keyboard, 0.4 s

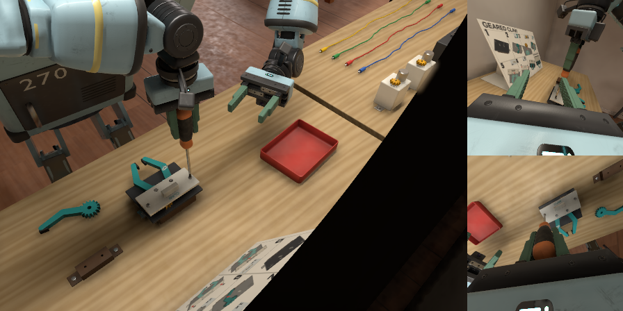R -86 481 512, 0 100 0, -88 0 -47, 29. L 38 491 580, -48 0 -88, -88 1 48, 60. Base. Camera 688, 1 74 68, 100 -2 0

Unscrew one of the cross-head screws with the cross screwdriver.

R> a1 f3 q7 x29
